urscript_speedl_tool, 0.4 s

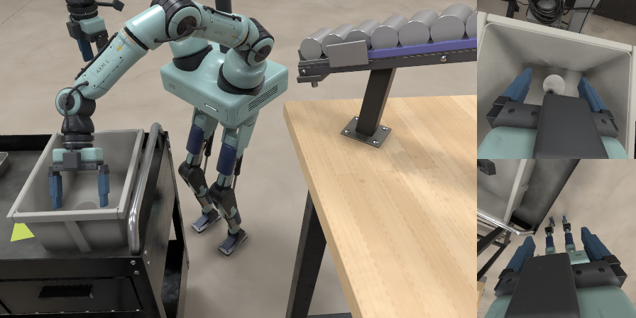R -379 433 896, 0 100 0, -73 0 69, 94. L -361 607 548, 3 78 -63, -100 0 -5, 94. Camera 1493, 0 66 75, 100 0 0

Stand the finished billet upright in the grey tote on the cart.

speedl(in_tool([0.000, 0.000, 0.000, 0.00, 0.00, 0.00]), a=5) # right
rq_move(0) # right
speedl(in_tool([0.108, -0.001, -0.135, 0.00, 0.00, 0.00]), a=5) # left
rq_move(1) # left
